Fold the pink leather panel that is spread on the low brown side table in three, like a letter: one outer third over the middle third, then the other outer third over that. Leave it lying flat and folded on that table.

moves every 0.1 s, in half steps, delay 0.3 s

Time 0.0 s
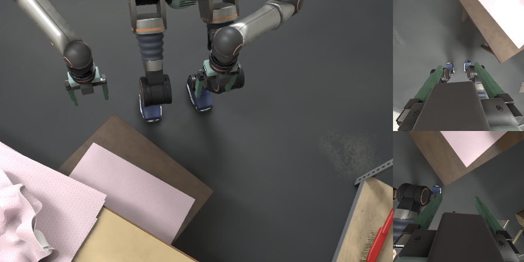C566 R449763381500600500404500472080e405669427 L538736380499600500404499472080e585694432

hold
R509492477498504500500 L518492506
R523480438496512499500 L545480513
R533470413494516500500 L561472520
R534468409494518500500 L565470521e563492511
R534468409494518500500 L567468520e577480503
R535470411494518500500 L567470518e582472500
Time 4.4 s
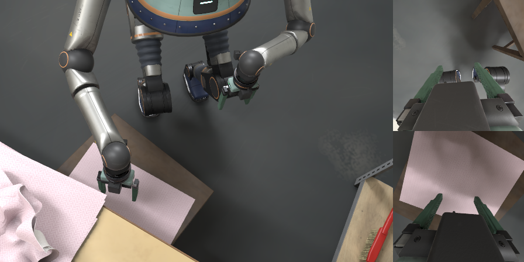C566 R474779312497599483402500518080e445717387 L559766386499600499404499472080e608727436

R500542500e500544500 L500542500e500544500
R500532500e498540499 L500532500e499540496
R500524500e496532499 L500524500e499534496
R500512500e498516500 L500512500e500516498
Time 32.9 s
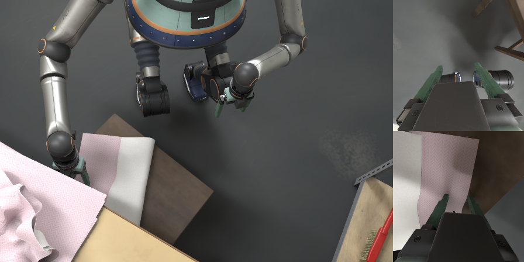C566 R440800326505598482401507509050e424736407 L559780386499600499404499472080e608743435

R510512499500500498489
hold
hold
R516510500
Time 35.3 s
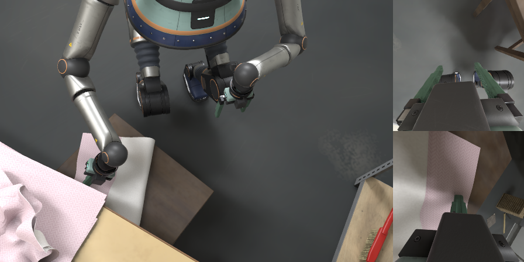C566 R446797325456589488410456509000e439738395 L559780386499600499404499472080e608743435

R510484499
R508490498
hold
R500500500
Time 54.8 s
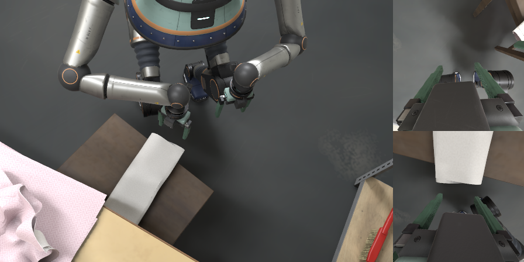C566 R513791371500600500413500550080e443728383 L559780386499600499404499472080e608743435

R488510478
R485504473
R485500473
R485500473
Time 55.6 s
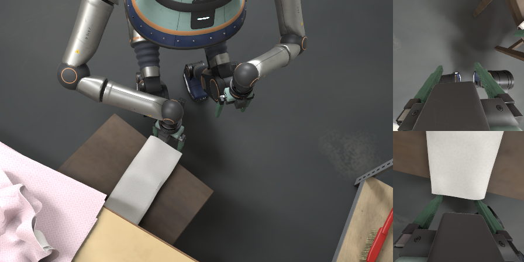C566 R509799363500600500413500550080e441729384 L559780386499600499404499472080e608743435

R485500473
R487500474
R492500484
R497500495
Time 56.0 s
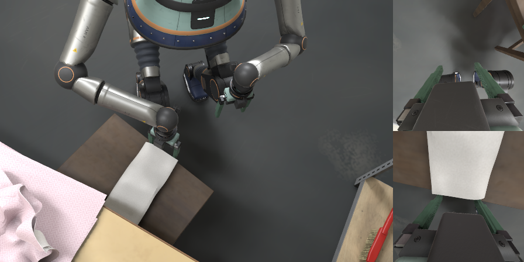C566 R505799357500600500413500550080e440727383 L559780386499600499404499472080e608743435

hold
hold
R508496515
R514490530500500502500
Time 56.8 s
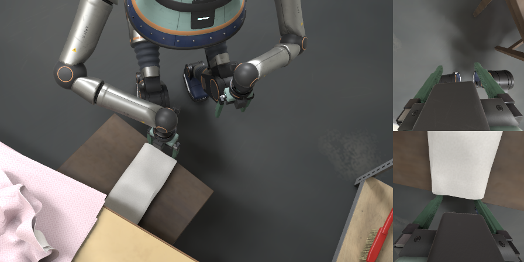C566 R505797358500600500413500550080e440727383 L559780386499600499404499472080e608743435

R482418519500500500500
R470412512
R463408507
R462414504
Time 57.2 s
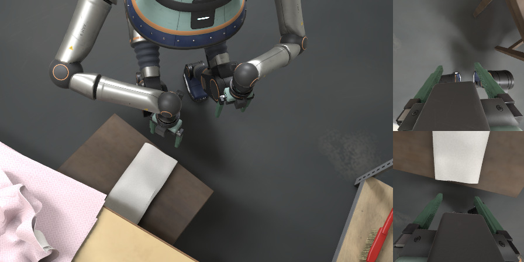C566 R506784364500600500413500550080e438723382 L559780386499600499404499472080e608743435

R474446503
R490480501
hold
hold
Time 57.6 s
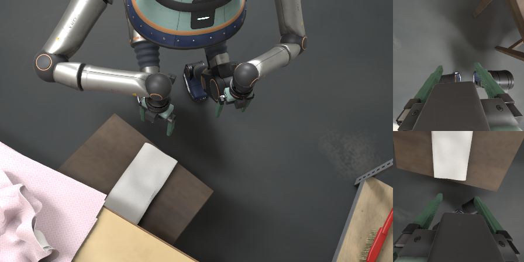C566 R499765365500600499413500550080e430716381 L559780386499600499404499472080e608743435

hold
hold
hold
hold
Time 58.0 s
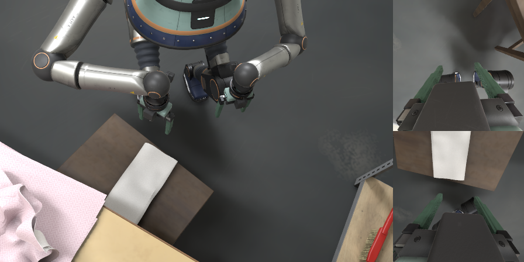C566 R498765365500600500413500550080e429715381 L559780386499600499404499472080e608743435

hold
hold
hold
hold
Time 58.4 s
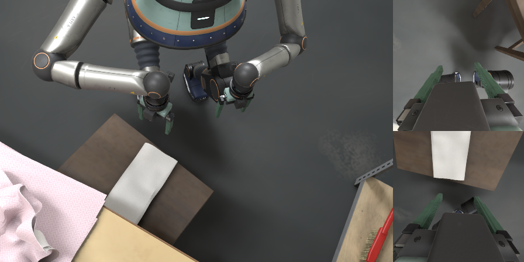C566 R498765365500600500413500550080e430715381 L559780386499600499404499472080e608743435

hold
hold
hold
hold
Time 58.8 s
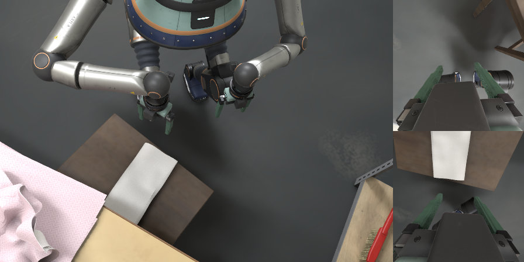C566 R498765365500600500413500550080e430715381 L559780386499600499404499472080e608743435

done
